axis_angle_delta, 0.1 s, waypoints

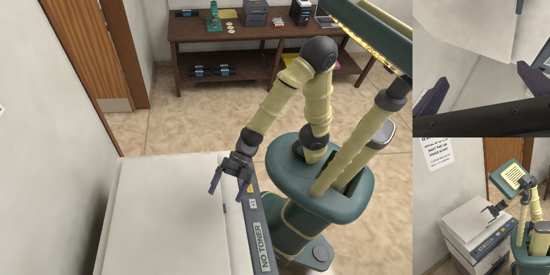R 179 432 1118, -15 79 -59, -60 -55 -59, 110. Camera -5 738 1867, 42 -47 -78, -75 -66 -1

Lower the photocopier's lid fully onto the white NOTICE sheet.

done
